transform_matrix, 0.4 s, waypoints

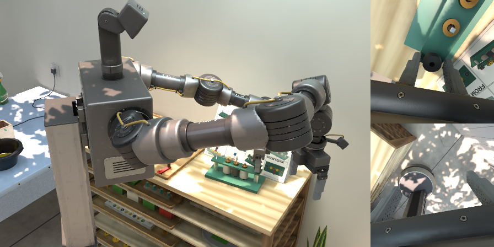R 532 -354 373, 0 0 -100, 0 -100 0, 110. L 650 104 101, 0 0 -100, 52 85 0, 38. Base. Camera -66 -1075 1029, 27 84 -47, 95 -30 2
right matrix: 1.000 0.000 -0.001 0.532 0.000 -1.000 0.001 -0.354 -0.001 -0.001 -1.000 0.373; gripper: 0.110
left matrix: -0.855 0.519 0.003 0.650 0.519 0.855 -0.003 0.104 -0.004 -0.001 -1.000 0.101; gripper: 0.038
base: 0.000 0.000 0.000

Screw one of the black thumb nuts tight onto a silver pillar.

right matrix: 1.000 0.000 -0.001 0.533 0.000 -1.000 0.001 -0.353 -0.001 -0.001 -1.000 0.373
left matrix: -0.951 -0.308 0.001 0.650 -0.308 0.951 -0.002 0.104 0.000 -0.002 -1.000 0.101
